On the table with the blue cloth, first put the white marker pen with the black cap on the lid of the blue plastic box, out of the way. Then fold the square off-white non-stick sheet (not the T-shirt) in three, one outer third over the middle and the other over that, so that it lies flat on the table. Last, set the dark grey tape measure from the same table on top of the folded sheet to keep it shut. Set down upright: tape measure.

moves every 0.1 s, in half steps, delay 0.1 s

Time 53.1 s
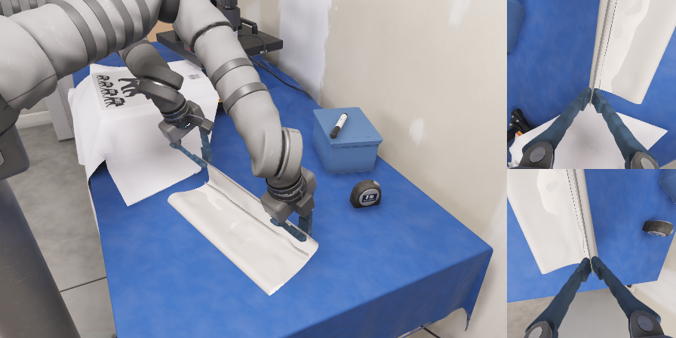C536 R524646392526593525569464563001e462537428 L467645455527593523431536437001e396558499

hold
hold
hold
L494502506502500501500
hold
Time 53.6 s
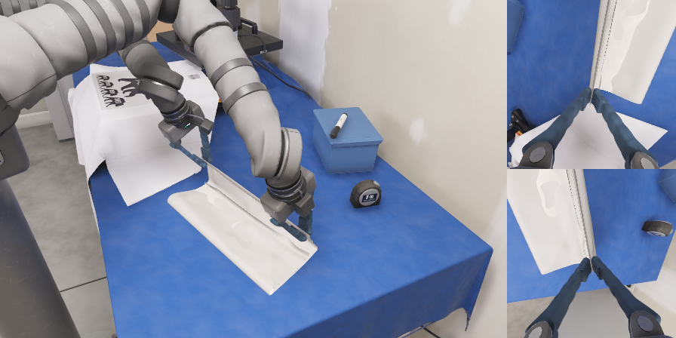C536 R524646392526593525569464563001e462537428 L467645455527593523431536437001e396558499

hold
hold
hold
L496502507
hold
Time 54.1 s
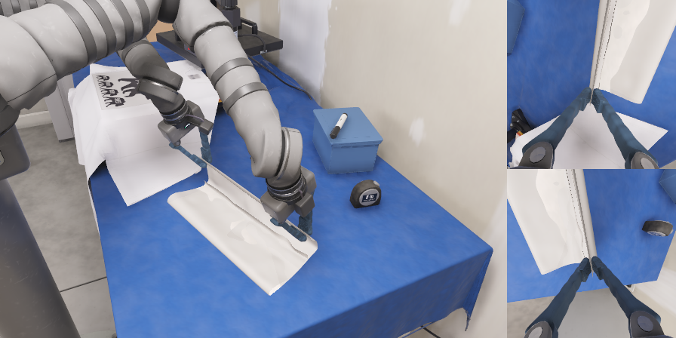C536 R524646392526593525569464563001e462537428 L467645455528593523431536437001e396558499

hold
hold
hold
hold
hold
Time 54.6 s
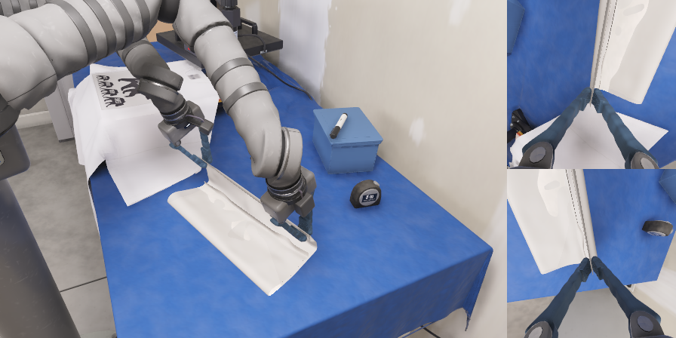C536 R524645392526593524569464563001e462537428 L467645455528593524431536437001e396558499

hold
hold
hold
hold
hold
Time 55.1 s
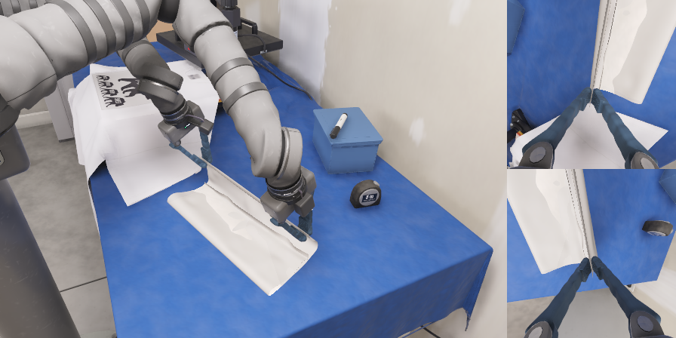C536 R524645392526593525569464563001e462537428 L467645455528593523431536437001e396558499

hold
hold
hold
hold
hold
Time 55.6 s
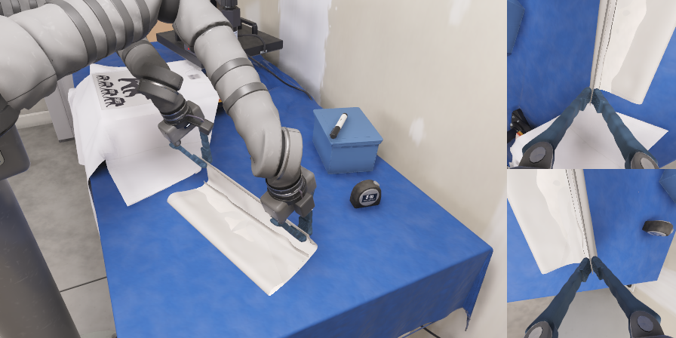C536 R524646392526593524569464563001e462537428 L467645455528593523431536437001e396558499

hold
hold
hold
hold
hold
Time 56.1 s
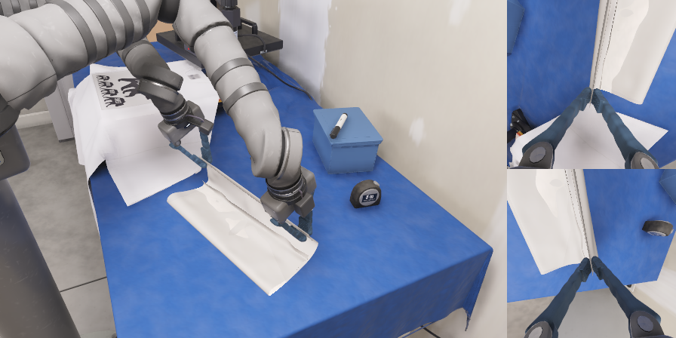C536 R524646392526593524569464563001e462537428 L467645455528593524431536437001e396558499

hold
hold
hold
hold
hold
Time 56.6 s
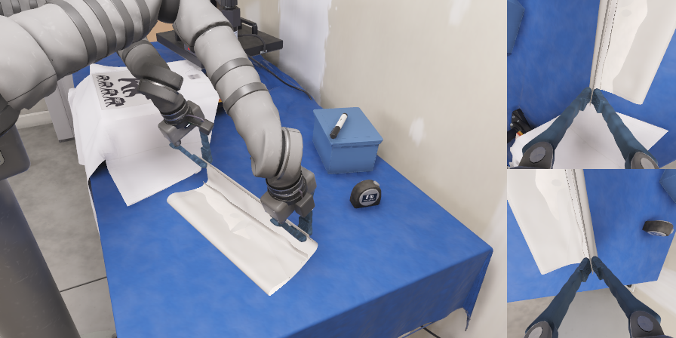C536 R524646392526593524569464563001e462537428 L467645455528593524431536437001e396558499

hold
hold
R498504489502500497500 L489508502503498499500
R492510483503500495500 L483514496504498498500
R487516479504502493500 L478518490507498497500
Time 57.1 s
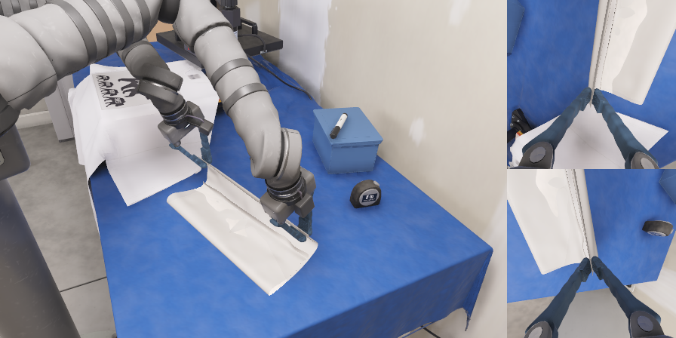C536 R524646392526593525568464563001e462537428 L466646455528593524431537437001e396558498

R487518477504502493500 L476520489507498497500
R487518477504502493500 L476522489508498496500
R487518477504500493500 L476522489e506500492
R487518477 L478524490504498498500e508496491
R488520478 L477524492e508494491
